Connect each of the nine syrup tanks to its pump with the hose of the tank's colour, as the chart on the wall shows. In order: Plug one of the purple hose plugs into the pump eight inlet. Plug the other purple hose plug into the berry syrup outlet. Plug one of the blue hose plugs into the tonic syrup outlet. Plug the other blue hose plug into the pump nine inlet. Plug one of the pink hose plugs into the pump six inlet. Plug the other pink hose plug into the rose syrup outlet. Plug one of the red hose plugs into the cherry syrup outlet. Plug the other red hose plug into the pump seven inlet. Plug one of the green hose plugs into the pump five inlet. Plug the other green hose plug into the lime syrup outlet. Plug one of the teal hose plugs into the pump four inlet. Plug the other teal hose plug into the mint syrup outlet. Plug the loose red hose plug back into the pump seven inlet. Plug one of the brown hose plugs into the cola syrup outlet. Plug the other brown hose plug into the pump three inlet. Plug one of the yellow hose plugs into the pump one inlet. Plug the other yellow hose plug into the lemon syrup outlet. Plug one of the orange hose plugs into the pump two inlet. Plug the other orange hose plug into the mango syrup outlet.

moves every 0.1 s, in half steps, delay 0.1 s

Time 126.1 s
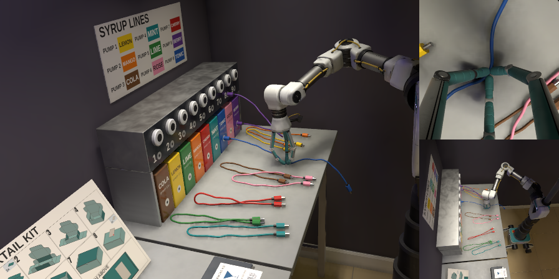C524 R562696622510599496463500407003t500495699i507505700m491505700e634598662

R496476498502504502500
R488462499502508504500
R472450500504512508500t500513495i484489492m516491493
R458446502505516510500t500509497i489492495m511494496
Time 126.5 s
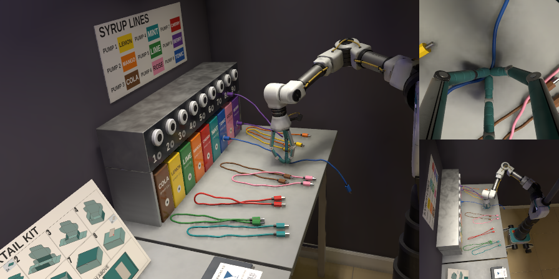C524 R561694622509599496462500408002t500495699i505505700m491504699e635598662

R438446499507518510500e473474485
R424448496507520510500e459472478
R406454491507520512500
R394460490507520514500
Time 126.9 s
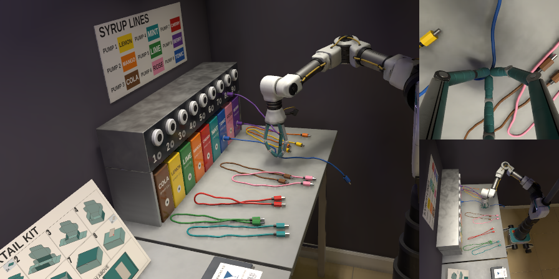C524 R553686622504600498454500411002t500495700i505506700m491505700e632594660

R386470488507522514500
R383480484507522516500
R379490481507524516500e425500452
R377498477507524516500
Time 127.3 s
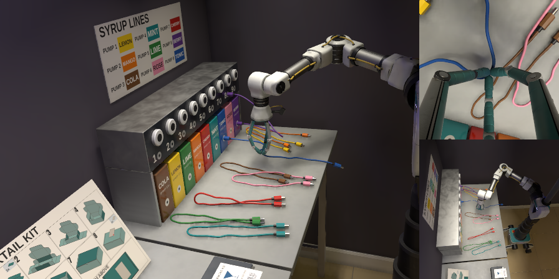C524 R535681621497600501444500417002t500495700i505506700m491504700e621592654

R379506475505522516500
R383516474505522516500
R393526472505522518500
R403534471503522518500t500511496i491491495m513493495
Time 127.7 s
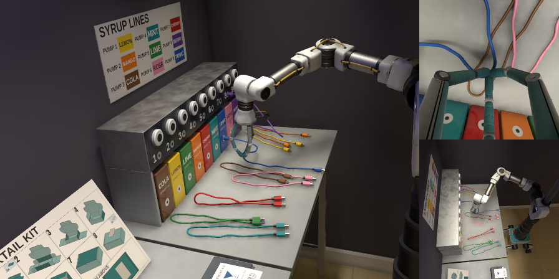C524 R516682618490599505435497424000t500495700i502505699m492505699e609593645

R418542469503520516500t500513495i489490494m515492494
R434546470503518516500t500514495i487489493m517491493e454532459
R451548471503516514500t500509497i493493496m510494496
R469542476503514512500
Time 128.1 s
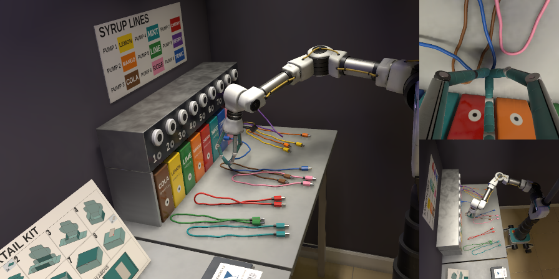C524 R502688613483598508427492432000t500496700i501504699m492505699e600598637

R483530483
R493516490500506506500
R498506494500502504500
hold
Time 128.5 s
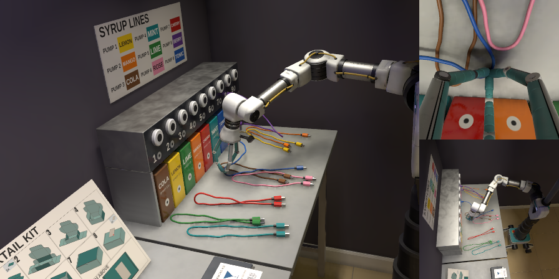C524 R497693611478597510423489437000t500496700i502504699m493505699e597601635

R502498496500500500500t500510496i491492496m510494496
Rt500512495i488490494m513493494
Rt500513494i486489493m515492493
Rt500515494i484488492m517491493
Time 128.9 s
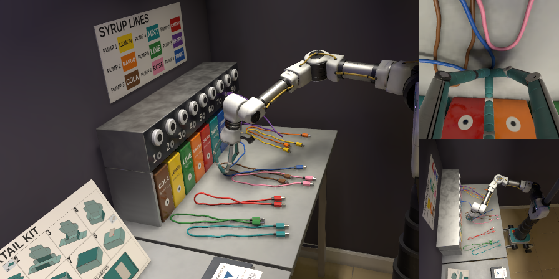C524 R497694611478597510423489437000t500497699i503504699m494503699e597601635

Rt500516494i482487491m518489492
Rt500516493i482486490m519489491
Rt500506496i491492494m510494494
Rt500487499i509503499m493504499
Rt500475501i521510501m482511501
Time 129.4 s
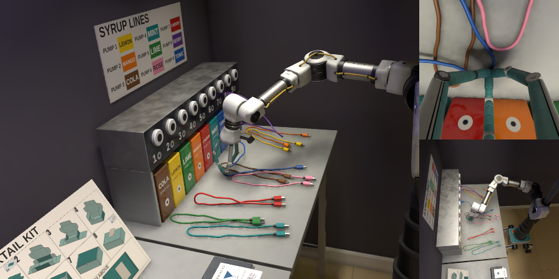C524 R497694610478597510423489437000t500496698i503504698m494503698e597602635

Rt500476501i522512502m481512502
Rt500487501
Ri505502500
Ri501500500m499500500
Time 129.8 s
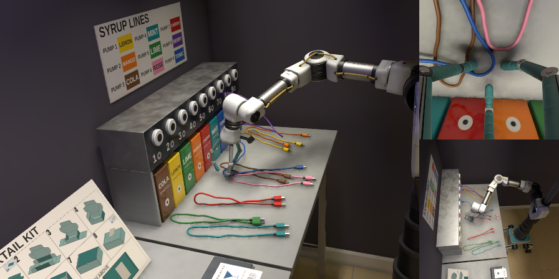C524 R497694610478597510423489437045t500471699i525515699m475514699e597601635

R500494498
R500468498i500499500m501500500
R504442498t500502500i498498500m502499500
R522426497t500505500i496497500m504498500
R548428499500504498500i496498500m504498500e531458528
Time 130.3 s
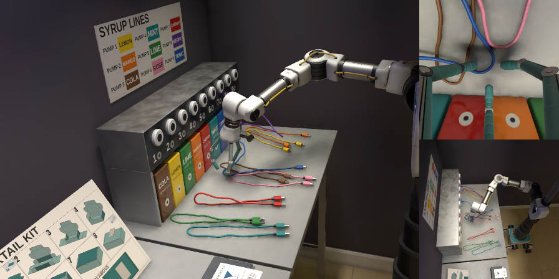C524 R497691611478597510423489437044t500472699i525514699m475514699e598600635

R582438498495516490500t500505500i496498500m504498500e544452534
R616448500491528477500t500504500i496498500m504498500
R644456500488542467500t500504499i494497499m505497499
R666466499488550459500t500501500i499499500m501499500
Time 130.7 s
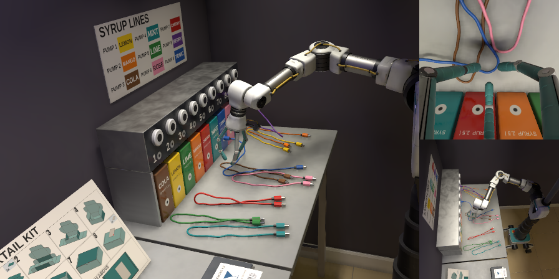C524 R507681611482598509419491442032t500478699i519511699m480511699e604593640

R678476500490558455500t500504499i495497499m505497499e556470539
R682484500493562452500t500499501i502501501m499501501e550478535
R676492500497562450500m499501501e543484528
R664502499499560448500e537492524
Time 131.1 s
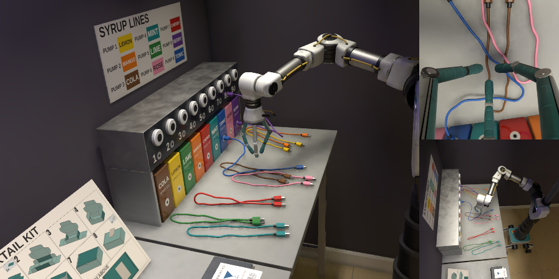C524 R534677611505600505406506467023t500481699i515509699m484509699e613588647

R636516499503554452500e521502515
R606524498504546458500e506508506
R568522498504532470500
hold
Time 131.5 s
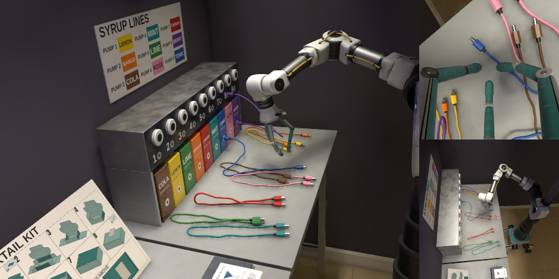C524 R559678612530596501405530496029t500479700i518510700m482510700e617587650

R516504497
hold
hold
R502498496500500498500
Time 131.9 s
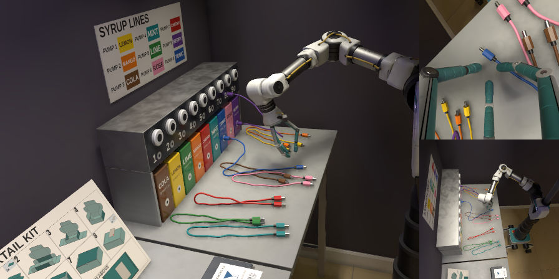C524 R564680612537593499407537503029t500479700i518510700m482510700e617587650

hold
hold
R510518493500504500500
R519538485500508500500
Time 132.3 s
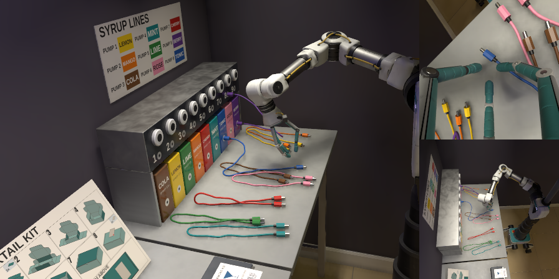C524 R564680612538593499407538503029t500479700i518510700m482510700e617587650

R529556482500510500500
R531562480500512500500
R525556483
R515548489
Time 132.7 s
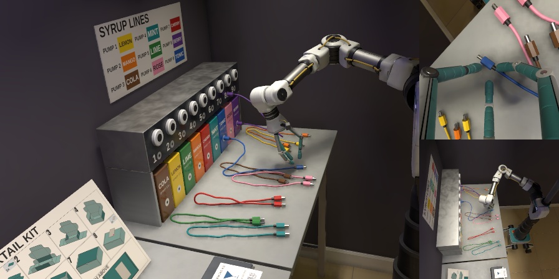C524 R568688609538593497408538508029t500479700i518510700m482510700e617591651

R506538492
R502532496
R506522496
R510512497e504504504
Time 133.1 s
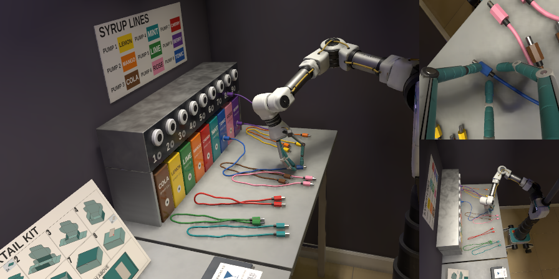C524 R569694608538593496408538509029t500479700i518510700m482510700e617595652

R516508497t500501500e508500506
R518508497500500498500t500503500i497498500m503498500
R514510497499500490500t500501500i495497500m505497500
R510512497497500480500t500499500
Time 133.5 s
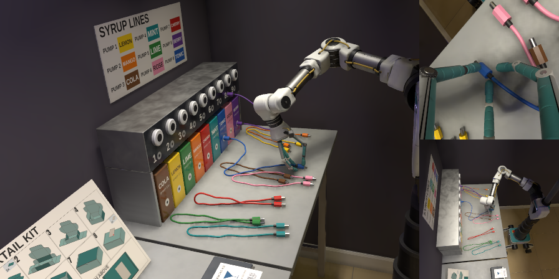C524 R570695608538592496408538509027t500478699i517510700m484510700e618594652

R504512498497500480500t500499501i495497500m505497500
Rt500499500i495498500m505498500
Ri496499500m500501500
R506504496t500501500i499501500m501501500
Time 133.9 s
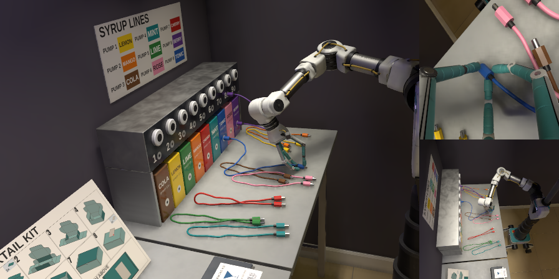C524 R571696608546588495412547509020t500476699i511505699m488505699e614596650

R506496496t500508498i492497497m509496497
R506488496t500514496i485493494m516492494
R506474498t500518495i480489491m521488491
R502462498t500515496i480488491
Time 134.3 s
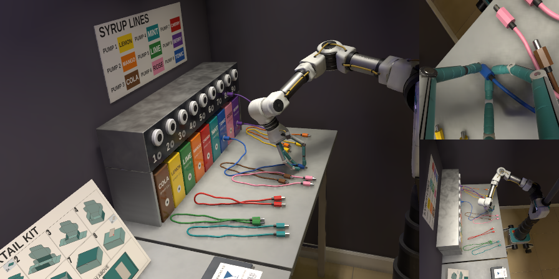C524 R572695608547588495412547509015t500480698i510505699m490506699e614596650

R502450498t500512497i480489491m520488491
R500444498e508472500
R500454496
R500470496m519489491
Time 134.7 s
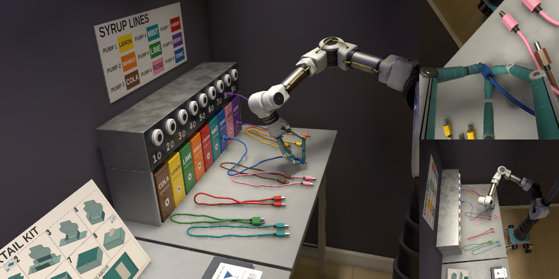C524 R572688608547588495412547509013t500481698i509504699m491504698e615593650

hold
hold
hold
hold
hold
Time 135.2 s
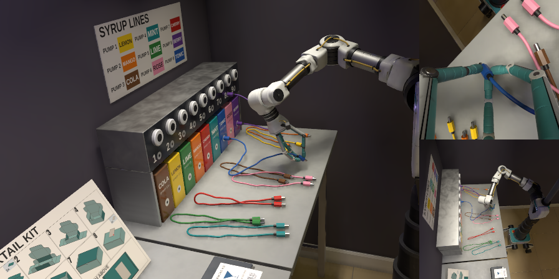C524 R572686608547588495412547509013t500481698i509504699m491504698e615591650

hold
Ri480490491m520490491
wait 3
R502478504490482501500t500515495i476488488m523488489
R503456510480462503500t500522492i469484483m531484484
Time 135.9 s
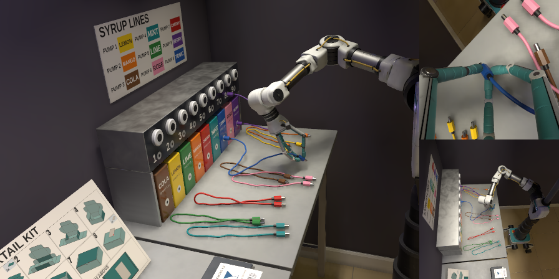C524 R572686608547588495412547509013t500481698i509504699m491504698e615591650

R505430522470442504500i468484482m532483483
R506412532468432506500t500522492i468483483e535480518
R510396545475422515500e551464523
R513382555487414521500m532483483
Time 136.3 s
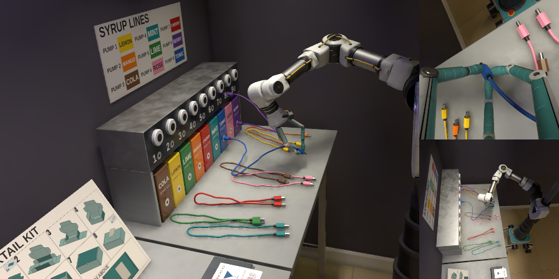C524 R572678611547588495413545482011t500482698i508504698m491504698e619590652

R518372569501406524500e577440524
R520366583513398523500e581420514
R519368597525392515500e582394498
R516374609536388508500e585390491
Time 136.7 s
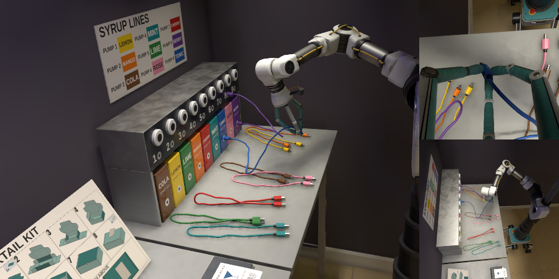C524 R573660623534593511427534441011t500483698i508504698m491504698e629581656

R514386619542384498500e586420497
R509398629549382491500e591462513
R501412638551380483500e599500529
R490424646551382481500e610528540
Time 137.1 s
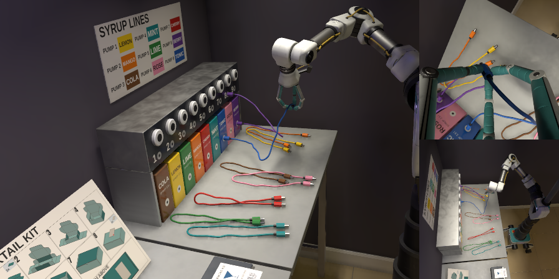C524 R573642643514589544471546416011t500483698i508504698m491504698e643567656

R476440649549384481500e618560548
R460454650547388481500
R442474649545392484500
R424492646543396490500t500521493m533483482e612616540
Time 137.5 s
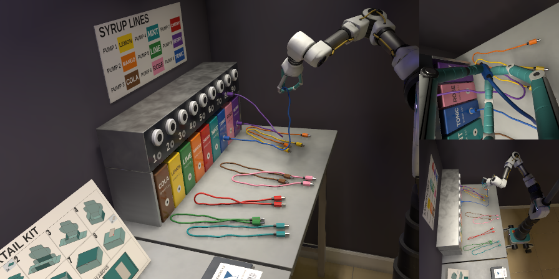C524 R568631668486574565525567430011t500483698i508504698m491504698e659573662

R410512639542404496500e598622533
R399526633542410502500e577616524
R395538619544420508500
R396546603545428512500
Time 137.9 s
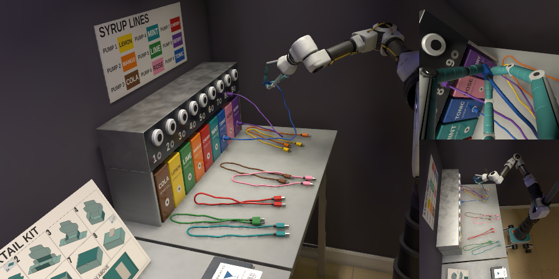C524 R552631689454562564556576467011t500483698i508504698m491505698e673589668

R408548579547438513500
R423548558547448511500
R442540535536464508500
R461530520
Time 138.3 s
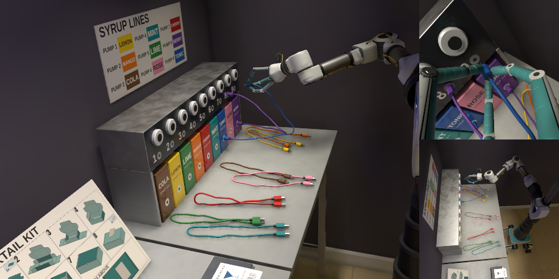C524 R536636704430544557556582505011t500483698i508504698m491505698e677599669

R476516507
R488506501
hold
hold
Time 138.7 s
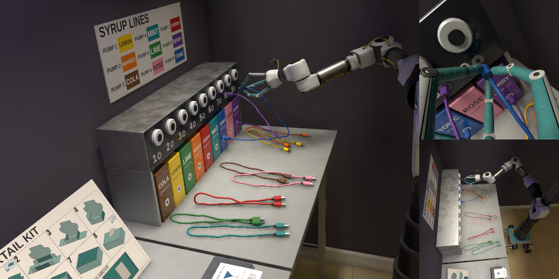C524 R530640706425537554554583518011t500483698i508504698m491505698e675601669

hold
hold
hold
hold
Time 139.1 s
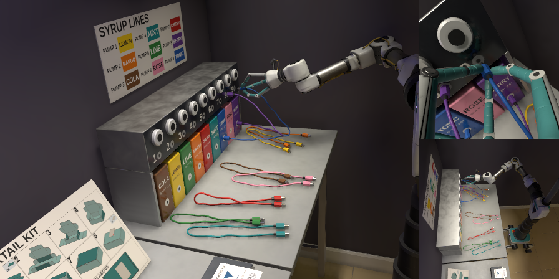C524 R530640706424537554553583518011t500483698i508504698m491505698e675601669

hold
hold
hold
hold
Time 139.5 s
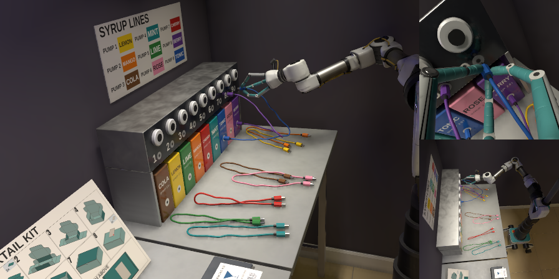C524 R530640706424537554553583518011t500483698i508504698m491505698e675601669

hold
R492496500500498500500
R486494503498496498500
R482494505
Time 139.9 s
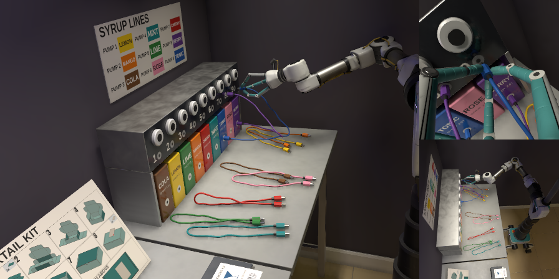C524 R530640706424537554553583518011t500483698i508504698m491505698e675601670

R484494505
R488494503
R490494501
R490496501
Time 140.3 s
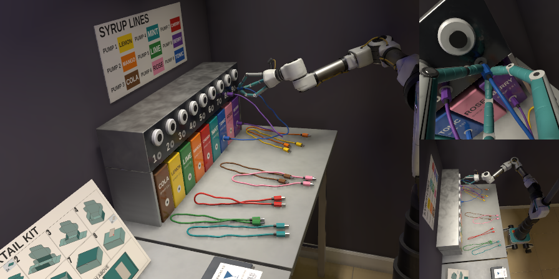C524 R527640707424538552554582518011t500483698i508504698m491505698e672600669

R488498501
R488498501
R488498503
Rt500519493i468483482m534483481
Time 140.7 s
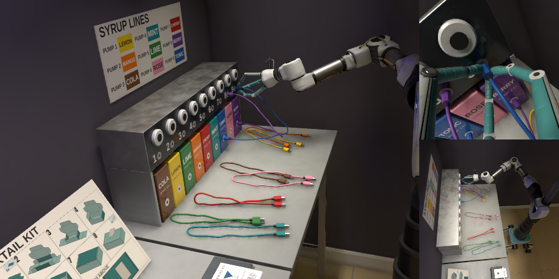C524 R525639708424538552554582518011t500483698i508505698m492505698e671600669

hold
R494498500
hold
hold
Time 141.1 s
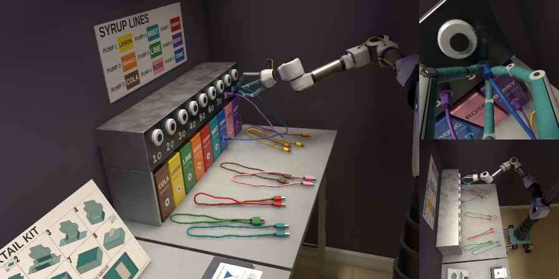C524 R524639708424538552554583518011t500483697i508505698m492505698e670600669

hold
hold
hold
R492498502
R486498503t500527490i459477475m542477474
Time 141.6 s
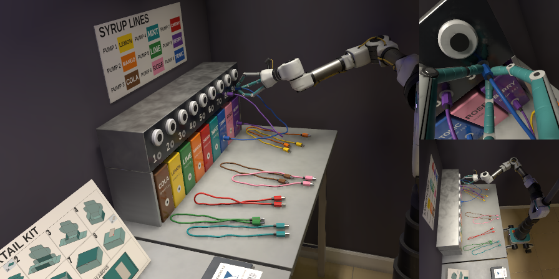C524 R524639708424538552554583518011t500483697i508505698m492505698e670600669

R480498505t500528489i457476472m544476471
R476500505t500528489i457475472m544475471
R474500507m544474471
R476502507
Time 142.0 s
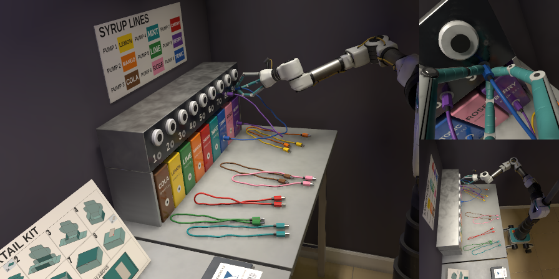C524 R523639709424538552554583518010t500485696i507506698m493507698e668600669

R478502507t500530487i460474474m541474474
R486502503
R492500502
R500500498
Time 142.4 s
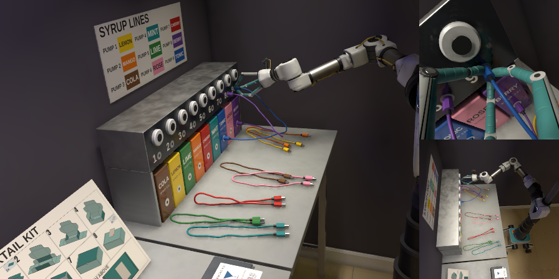C524 R522639709424538552553583518010t500486695i506507698m493508698e666600669

R506500496
R510500495
hold
hold
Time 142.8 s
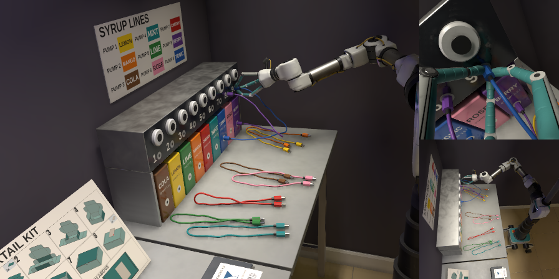C524 R522639709424538552553583518010t500485695i507507698m493507698e668600669

hold
hold
hold
R502498496
R498498498t500524491i469481482m531481482
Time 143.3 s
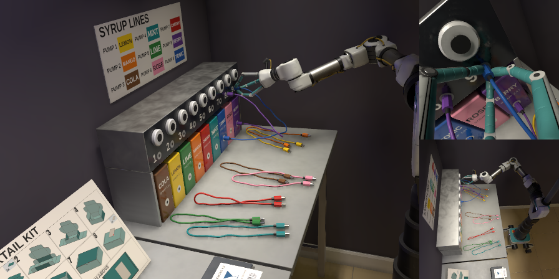C524 R522639709424538552553583518010t500485696i507506698m493506698e668600669

Rt500508497i489493495m511493495
Rt500499500i501500500m499500500
Rt500499500i501500500m499500500
Rt500499500i501501500m499501500
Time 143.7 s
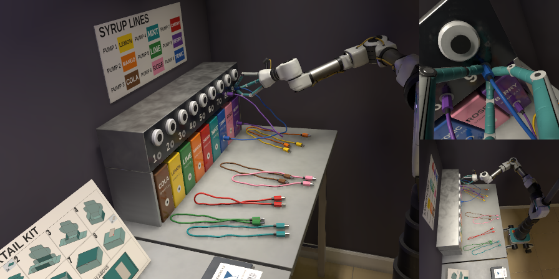C524 R522639709424538552554583518014t500483696i508507698m491507698e668600669

Rt500498500i501501500m499501500
Rt500495501i505503500m495503500
Rt500491503i510505501m490504501
Rt500491503i510504501m490504501
Rt500491503
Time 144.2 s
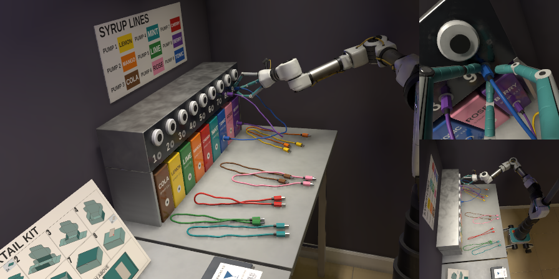C524 R522640709424538552554582518028t500478697i516511699m484511699e668600669

R500492496t500490502
R515486485t500489503i502500500
R532476472t500488503i501500500m499500500
R554466459t500490502
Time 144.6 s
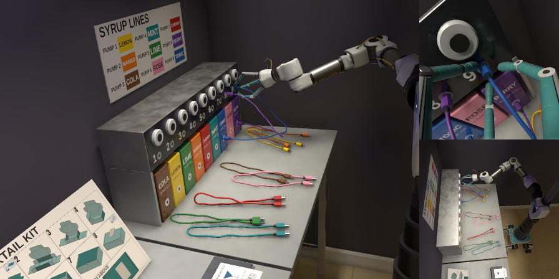C524 R524639709424538552554582518039t500470700i521512699m480513699e669600669

R573460446t500499500
R592456437494504504500t500506499
R606452426483508509500t500505499i498499500m502499500
R621448416461520512500t500508499i497498500m503498500
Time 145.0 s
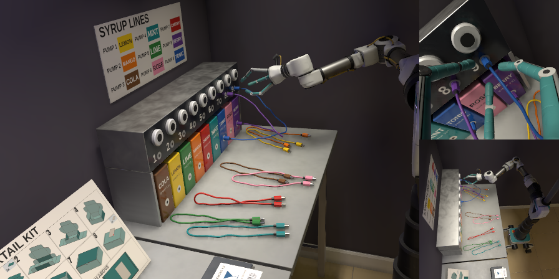C524 R535634701424538552553583516041t500468700i521512699m479512699e678601669

R631446407437532513500
R628456397417544510500t500505500
R614470388405554507500t500505500
R585490374402564503500t500505500e492462498
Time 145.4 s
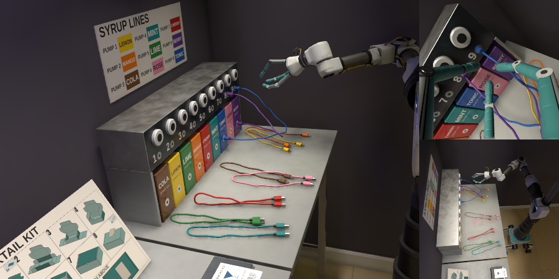C524 R554627688429550550547586480032t500475699i518510699m482511699e693604667

R558504363400574499500t500508498i489494497m511494497
R537518342402584495500t500501500i500500501m500500501
R526530325404594491500i502501501
R526544309411604487500
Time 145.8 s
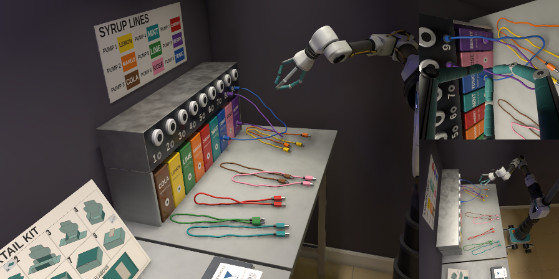C524 R565630667446574541528561426022t500481699i514508699m486508699e689597667

R529554301415612483500m498501500e374410489
R521562307423618478500i501501500e363412479
R508566316431622474500e355422470
R495574327442626469500e346436462
